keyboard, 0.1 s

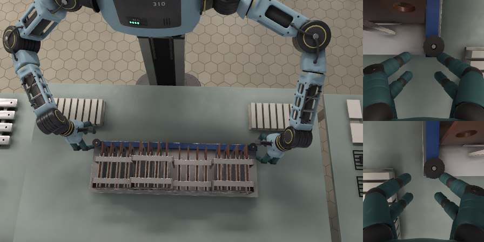R -369 1158 304, 26 97 -1, -3 0 -100, 42, tips 18 -27 131, 19 32 132, -19 27 131, -19 -26 131. L 303 1159 254, -26 96 1, 3 0 100, 38, tips 18 28 131, 19 -26 131, -19 -27 131, -19 27 131. Base. Camera 1243, -1 95 31, 100 1 0

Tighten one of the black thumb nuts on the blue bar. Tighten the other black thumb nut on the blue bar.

R> a4 r1 s7 x12 L> d1 w12 x4 B 0 0 -0.1
